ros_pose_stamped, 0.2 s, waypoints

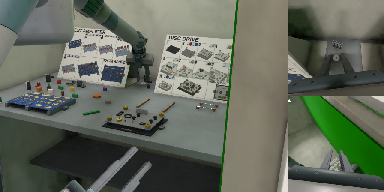R 221 -214 169, 81 36 46, 58 -43 -69, 30. L 598 832 28, 27 42 -87, 84 -54 0, 40. Base. Camera 23 -802 512, 32 89 -31, 94 -33 1
right_pose: {position: {x: 0.2210, y: -0.2142, z: 0.1694}, orientation: {x: -0.505, y: 0.120, z: -0.678, w: 0.520}}
right_gripper: {position: 0.0302}
left_pose: {position: {x: 0.5978, y: 0.8318, z: 0.0280}, orientation: {x: -0.847, y: -0.464, z: -0.227, w: 0.123}}
left_gripper: {position: 0.0397}
base: {forward: 0.0000, left: 0.0000, turn_left: 0.000}

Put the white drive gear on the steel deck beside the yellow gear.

right_pose: {position: {x: 0.2209, y: -0.2150, z: 0.1693}, orientation: {x: -0.502, y: 0.118, z: -0.679, w: 0.522}}
left_pose: {position: {x: 0.5974, y: 0.8317, z: 0.0191}, orientation: {x: -0.847, y: -0.464, z: -0.228, w: 0.124}}
base: {forward: 0.0003, left: -0.0006, turn_left: 0.000}
